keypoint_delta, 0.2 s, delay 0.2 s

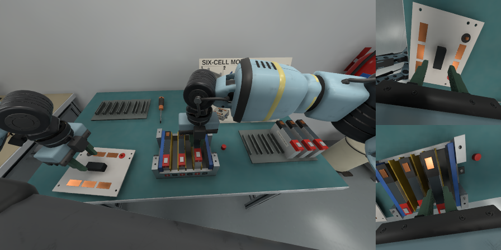R 31 365 250, 0 100 -1, 100 0 5, 22. L -330 382 192, 1 100 -1, 7 1 100, 46. Base. Head 9 48. Camera 476, 0 74 67, 100 0 0

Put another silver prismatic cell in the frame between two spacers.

R500513499520499502477499500 L500500500 B500500500
